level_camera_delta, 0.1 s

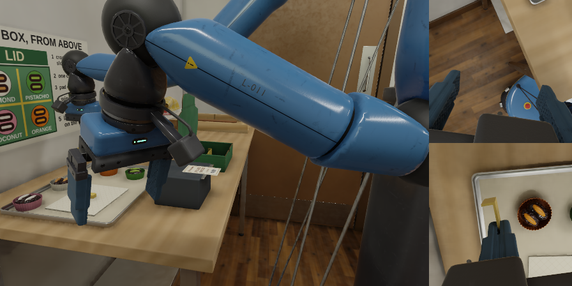R -361 205 781, 1 99 14, 100 0 -8, 1. L -124 166 340, -24 94 25, 72 0 69, 94. Base. Camera 1100, 1 24 97, 100 -3 0

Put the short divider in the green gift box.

R506494498500499499499 B500500500
